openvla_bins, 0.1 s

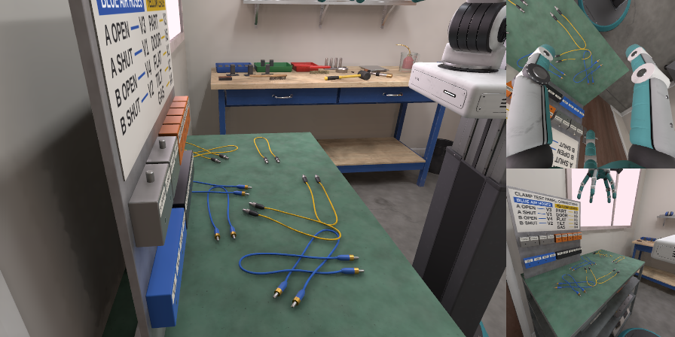R 213 -308 574, 0 90 44, -4 44 -90, 158, tips 0 -90 147, 85 -28 147, 53 73 147, -53 73 147, -85 -28 147. Base. Camera 520, 1 -90 -45

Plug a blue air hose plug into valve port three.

119 141 137 126 141 128 245 128 131 128 125 129 128 126 126 128 130 126 128 131 129 128 128 128 128
